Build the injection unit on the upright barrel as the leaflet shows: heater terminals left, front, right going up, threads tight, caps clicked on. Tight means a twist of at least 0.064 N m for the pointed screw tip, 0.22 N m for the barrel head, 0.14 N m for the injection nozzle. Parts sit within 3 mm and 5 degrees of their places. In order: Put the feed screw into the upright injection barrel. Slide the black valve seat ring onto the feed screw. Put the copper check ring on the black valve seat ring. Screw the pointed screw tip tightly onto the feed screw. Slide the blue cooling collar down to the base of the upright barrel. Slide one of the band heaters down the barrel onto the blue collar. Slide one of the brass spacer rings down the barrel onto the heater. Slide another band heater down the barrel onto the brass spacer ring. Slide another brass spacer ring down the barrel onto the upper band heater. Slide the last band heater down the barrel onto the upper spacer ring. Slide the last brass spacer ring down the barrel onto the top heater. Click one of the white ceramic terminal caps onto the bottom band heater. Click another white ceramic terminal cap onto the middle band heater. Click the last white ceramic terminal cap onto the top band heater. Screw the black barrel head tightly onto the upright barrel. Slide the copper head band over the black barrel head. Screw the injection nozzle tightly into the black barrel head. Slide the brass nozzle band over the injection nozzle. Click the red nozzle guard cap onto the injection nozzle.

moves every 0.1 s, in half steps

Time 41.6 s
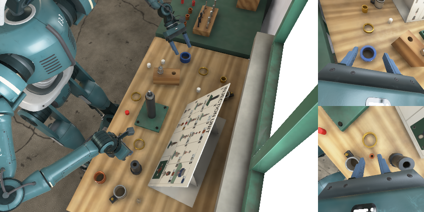C560 R462748344523594523570501428037e391679286 L528744477544567441420500440073e450660533

L508510503498496498500
hold
hold
hold
R504514503
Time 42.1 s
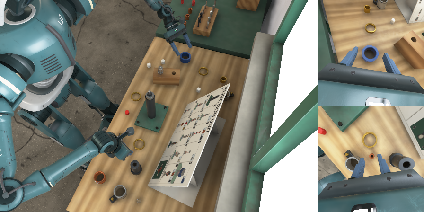C560 R462748344523594523570501428037e391679286 L529745477546566441421501439073e450661532

R507528505
R507538505
R508538503
R506528503
R504516503
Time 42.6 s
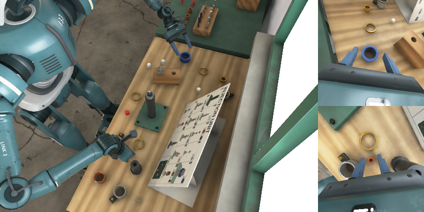C560 R464756345523594524570501428037e393683289 L529745477546566441421501439073e450661532

R502506500
hold
hold
R500500500500500500462
hold
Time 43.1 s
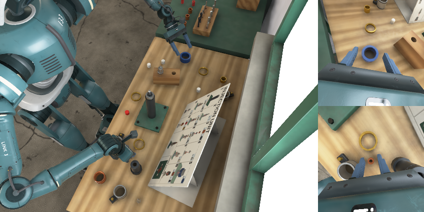C560 R464757345523594524570501428031e394684289 L529745477546566441421501439073e450661532

hold
hold
hold
hold
R502492500
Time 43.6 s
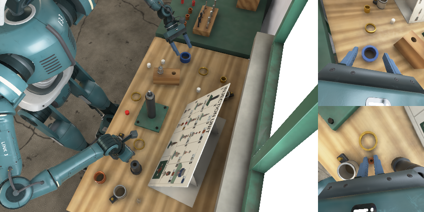C560 R464757345523594524570501428017e394684289 L529745477546566441421501439073e450661532

R502478502500498500500
R503460507500494500500
R506444517500490500500e515474494
R512426530500486500500
R518416541500484500500
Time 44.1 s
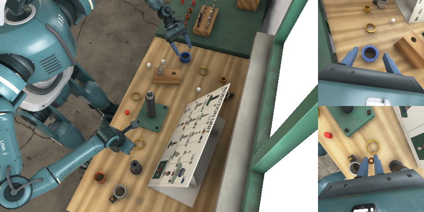C560 R466743350521594525575500434017e396679288 L529745477546566441421501439073e450661532

R524412546500482500500
R527414550500482500500
R533416555500482500500
R534418557500482500500
R536420560500482502500
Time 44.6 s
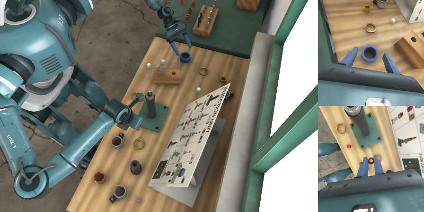C560 R474720364517594528585500448017e411673293 L529746477546566441421501439073e450661532

R537422564500482500500
R539428568500480500500
R536432574500478500500
R536442574500476500500
R533456565500478498500
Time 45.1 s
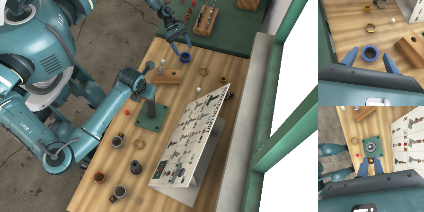C560 R484703382510595531594501466017e430665306 L529746478546566441421501439073e450661532

R527474550502480498500
R519490535502484500500
R512502518500490500500
R505508509500494500500
R500508502
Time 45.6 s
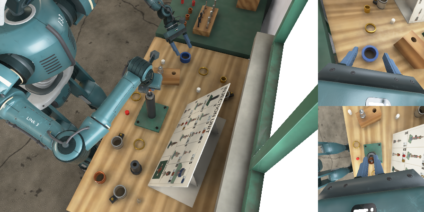C560 R488701389507594532597501476017e436663314 L529745477546566441421501439073e450661532

hold
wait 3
R500502502
R499506504
R499508504
R499508504
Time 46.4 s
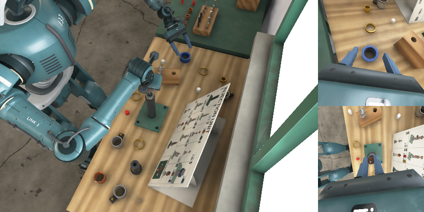C560 R487703390507594532597501476017e436664314 L529745477546566441421501439073e450661532

R500508502
R500508500
R500506498
R500508498
R500510500
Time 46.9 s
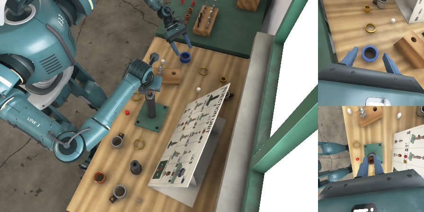C560 R487705390507594532597501476017e436665314 L529745477546566441421501439073e450661532

R502510500
R502510500
R500510500
R500512500
R500510498
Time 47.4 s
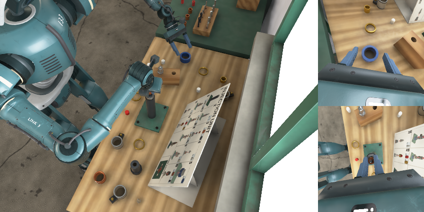C560 R488708390507594532597501476017e436667314 L529745477546566441421501439073e450661532

R500506500
R502502500
hold
hold
R500500500500500498520
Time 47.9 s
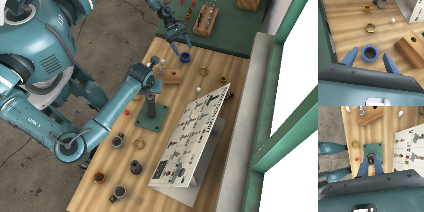C560 R488709390507594532597501476017e436667314 L529745477546566441421501439073e450661532

hold
hold
hold
R500498498
R501488496
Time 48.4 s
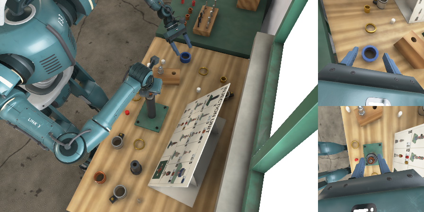C560 R488708390508594532597500476037e436667314 L529745477546566441421501439073e450661532

R499474490
R493464477496494501500
R490462460494488501500
R485484433492484501500
R483512409490480503500
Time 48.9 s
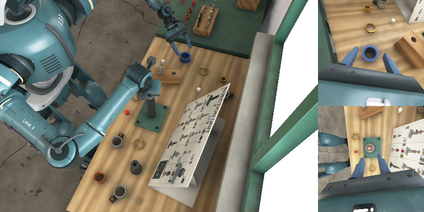C560 R485702378504596528599500485037e433663310 L529745478546566441421501439073e450661532

R485530395490478503500
R489536393490480503500
R491540396490482501500
R490540398490482501500
R488542399490482501500
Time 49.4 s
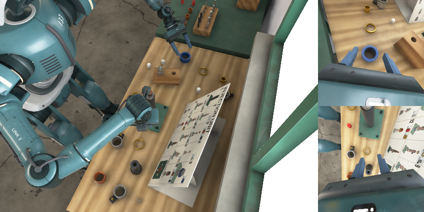C560 R482711351499598520600500503037e422665298 L529745477546566441421501439073e450661532

R488544401490482501500
R492546402492482499500e462500472
R496548400492482499500e465502477
R494550402490484499500
R488556403490484499500
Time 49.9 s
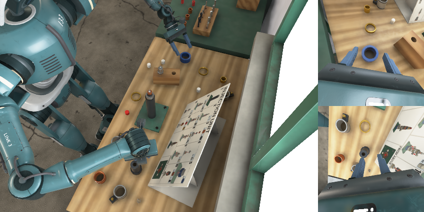C560 R480724325497599512598501519037e412666291 L529746477546566441421501439073e450661532

R485556405490484497500
R487554407490482497500
R489554408490482499500
R490552412490482497500
R489554422492482497500
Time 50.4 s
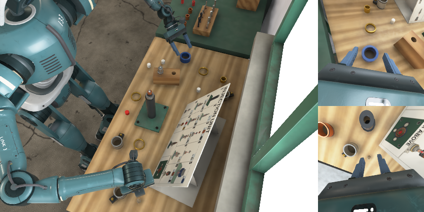C560 R477739301498600503594500535037e404670288 L529746477546566441421501439073e450661532

R491550436492484497500
R494540455492488497500
R496528473494490497500
R498518488
R501512494498496500500
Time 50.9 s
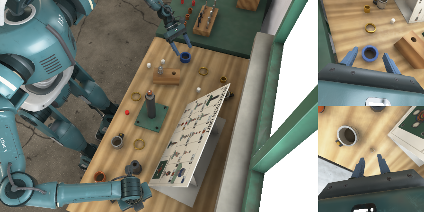C560 R475747292500600499590500543037e402673288 L529745477546566441421501439073e450661532

hold
R500502500
hold
hold
R499508506
R500518512
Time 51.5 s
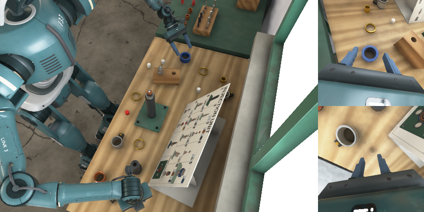C560 R475749293500600498590501544037e402673288 L529745477546566441421501439073e450661532

R502530516
R502538514
R501536508
R501526504
R500516502
